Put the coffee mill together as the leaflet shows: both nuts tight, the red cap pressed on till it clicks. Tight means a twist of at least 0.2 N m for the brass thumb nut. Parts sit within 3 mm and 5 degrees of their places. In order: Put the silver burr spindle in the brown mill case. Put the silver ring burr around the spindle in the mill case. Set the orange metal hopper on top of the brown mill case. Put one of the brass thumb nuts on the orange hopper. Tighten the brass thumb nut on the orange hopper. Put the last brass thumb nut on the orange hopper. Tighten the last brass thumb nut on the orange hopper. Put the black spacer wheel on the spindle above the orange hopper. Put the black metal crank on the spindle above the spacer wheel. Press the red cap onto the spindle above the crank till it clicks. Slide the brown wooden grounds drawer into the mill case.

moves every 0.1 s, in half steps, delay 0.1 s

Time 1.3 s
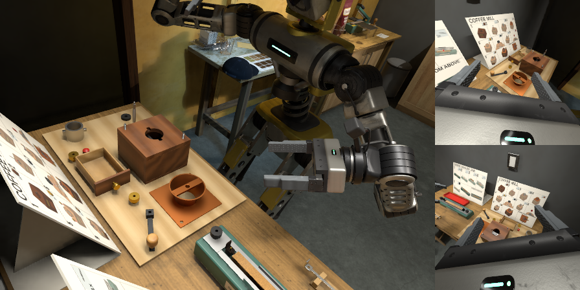C537 R475556460466536413407472524110e466589549 L537594367406528518522512597110e630628390

hold
B504500506
B513500521
B523501539
R498502494 L500502496 B530501550
B531501550
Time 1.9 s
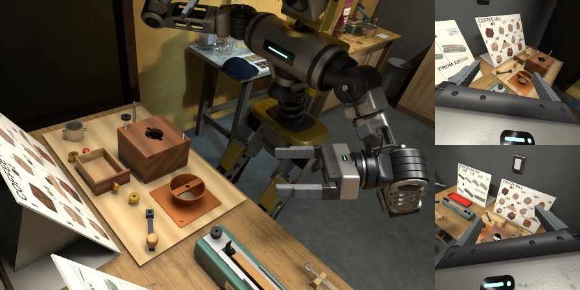C537 R472556448473536411406472517110e459589539 L542594360405528510514512598110e632628390

B524501539
B513501521
L501498502
R502498506 L499498503
hold
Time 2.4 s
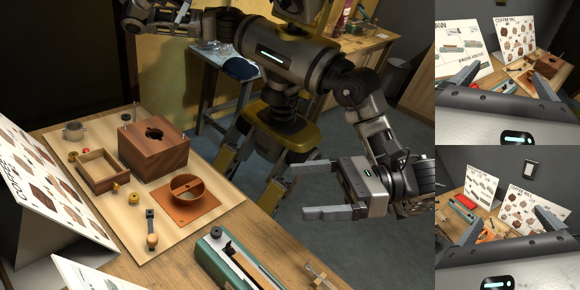C537 R470556432482536409404472508110e446589518 L548594351404528501505512599110e636628390

hold
hold
hold
R497512503504498498460
R495528509507498495460
R490552517512496493460
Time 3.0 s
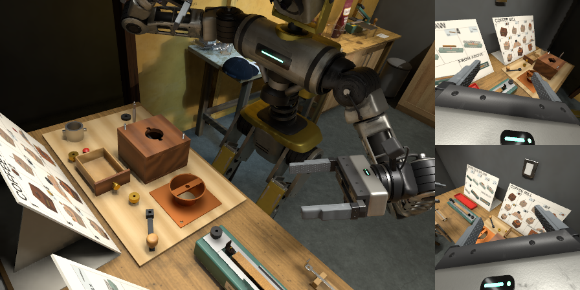C537 R470557433482537409404472507098e447589519 L548594351404528501505512599110e636628390

R488576522520492490474
R484592528523490488500
R483600531525490487500
R481602534528490489500
R481602534528488489500
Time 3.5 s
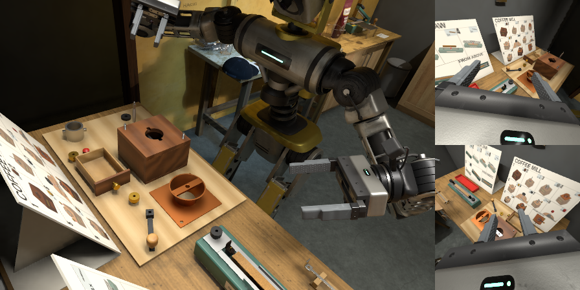C537 R467577439493553416402481497044e451597535 L548594351404528501505512599110e636628390

R481602534528488489500
R481600534528490490500
R483600533529490492500
R484598530529490492500
R488584524525492492500
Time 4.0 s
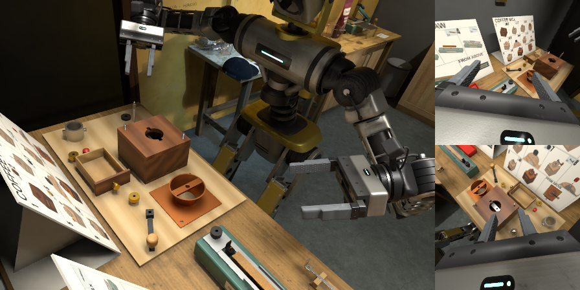C537 R462604448507573432402493483044e458598549 L548594351404528501505512599110e636628390

R492566518519494494500
R496544510
R499526503504498500500
R500510500
hold
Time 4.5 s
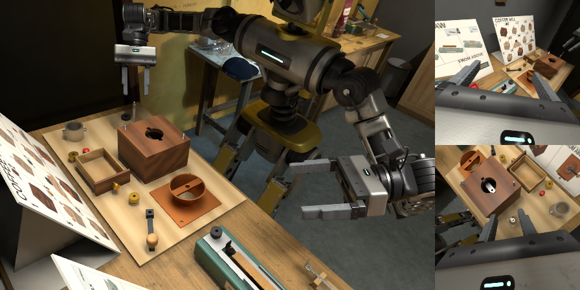C537 R460620452513582444403500478044e459600551 L548594352404528501505512599110e636628390

hold
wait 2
R497510499
R495524498
R495540498
R497552497500502500500
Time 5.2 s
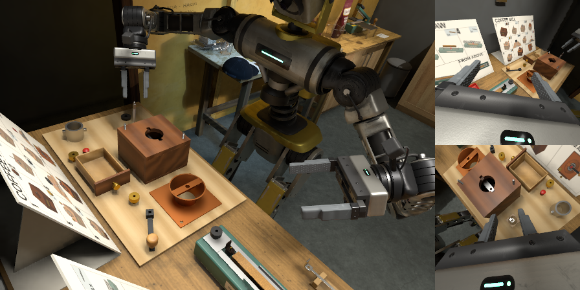C537 R460623452513582444403500477044e459601551 L548594351404528501505512599110e636628390

R499556498
R500554500
R501542502
R500528500
R500512500
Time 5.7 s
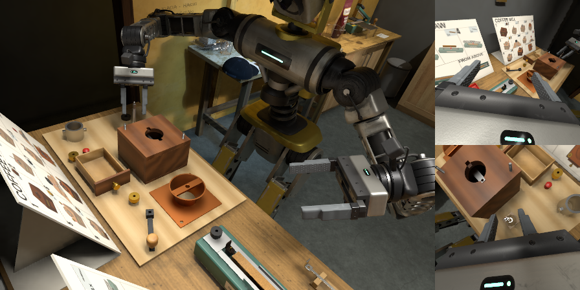C537 R459636452513582444402500478044e462603553 L548594351404528501505512599110e636628390

R500504500
hold
R500500500500500500460
R500500500500500500460
R500500500500500500474
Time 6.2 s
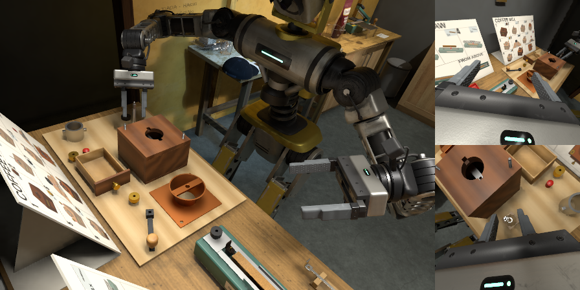C537 R459638452512582444402500478026e462603553 L548594351404528501505512599110e636628390

hold
R500498500
R500486500
R500470500
R501442497
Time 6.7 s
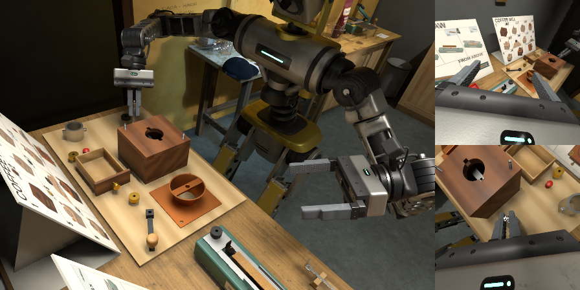C537 R459636452513582444402500478008e462603553 L548594351404528501505512599110e636628390

R504418494
R513406484
R521406472500502500500
R534420451
R547440435
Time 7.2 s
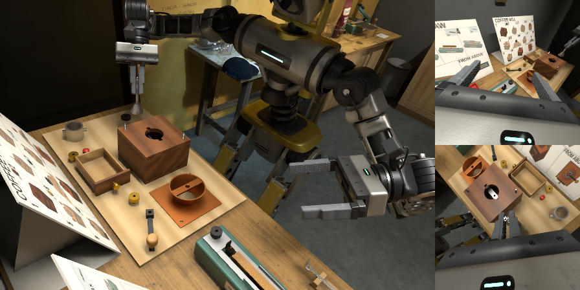C537 R462614447512582444402500479008e456603544 L548594352404528501505512599110e636628390

R557466422
R558486420500502500500
R550506432
R536518451
R518522475497500499500
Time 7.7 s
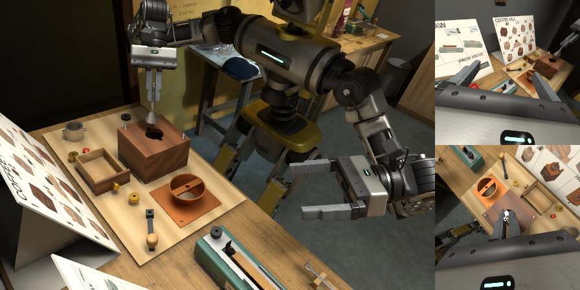C537 R476610428511583445402500480008e450606515 L548594351404528501505512599110e636628390

R506518493
R500510500
R500504500
hold
hold
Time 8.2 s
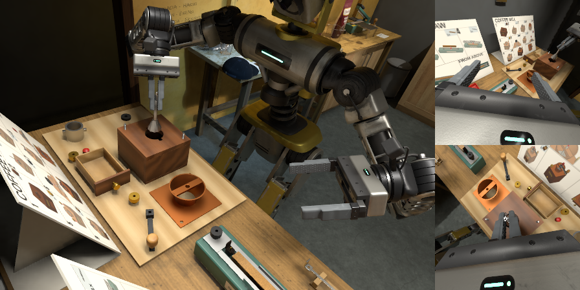C537 R478613426512582444402500480008e451609513 L548594351404528501505512599110e636628390

hold
R500508500500502500500
R498520501500504500500
R498532501
R501540502500504500500
R500536500
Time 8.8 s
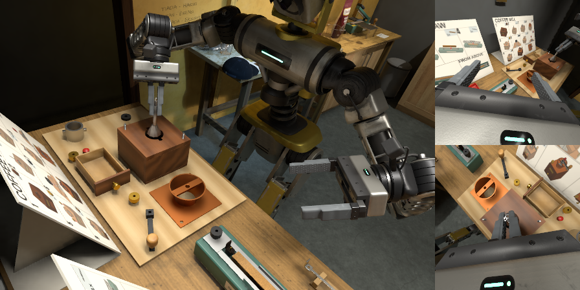C537 R477618426510582444402500482008e452611515 L548594351404528501505512599110e636628390

R500526500
R500518500
R500516500
R500514500
R500512500
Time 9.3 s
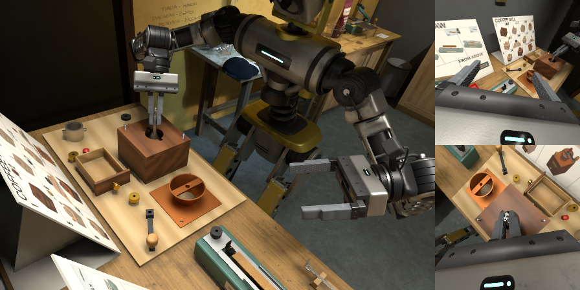C537 R478625426510582444401500483008e454614518 L548594351404528501505512599110e636628390

hold
hold
R500502500500500500518
hold
hold
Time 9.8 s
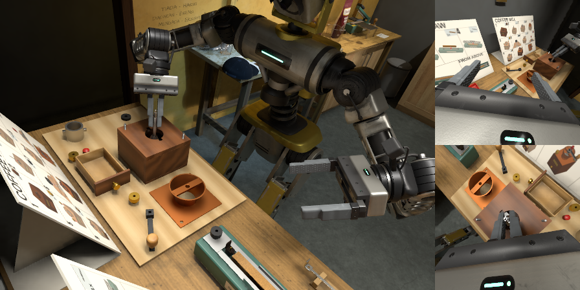C537 R478626426510582443401500483024e454614518 L548594352404528501505512599110e636628390

hold
R501496502
R501486502
R498470501
R499444498
R500424500
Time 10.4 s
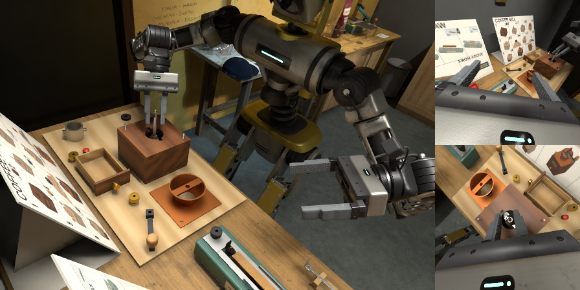C537 R477623426510582443401500483026e453613517 L548594352404528501505512599110e636628390

R492428501500502500500
R478448505500506500500e491478484
R458474509500518500500
R443494513500528500500
R431508516500536500500
